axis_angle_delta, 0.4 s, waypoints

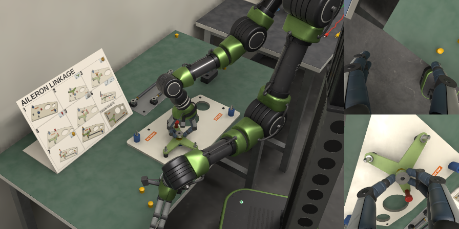R 435 153 64, 11 1 -99, 97 23 11, 20, tips 0 -19 145, 12 18 146, -12 18 146. L 413 564 108, 23 24 -94, 16 -97 -20, 126, tips 0 75 145, 12 -74 147, -12 -74 147. Base. Camera 196 1389 1270, 16 -73 -66, -97 -24 2

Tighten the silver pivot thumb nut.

right position: 0.1 0.3 0.1; rotation: 0.01 0.00 -1.00 62.4; gripper: 0.6; thumb: 0.0 1.7 -0.6; index: 0.0 -1.1 -0.4; middle: 0.0 -1.1 -0.4
left position: 0.0 0.0 0.0
base: 0.0 0.0 0.0
